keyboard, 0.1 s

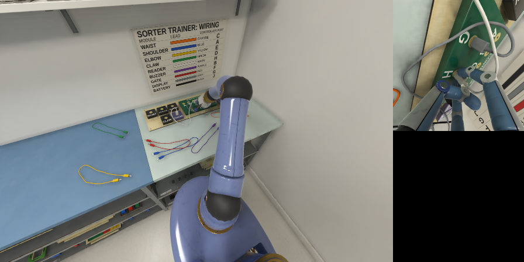R 28 613 760, -26 77 59, -24 -64 73, 21, tips 0 28 99, 13 -1 143, -14 3 145. Base. Camera 654, 0 77 64, 100 0 0

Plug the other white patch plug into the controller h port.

> z8 thumb 0 0 1 index 2 0 0 middle -2 1 -1
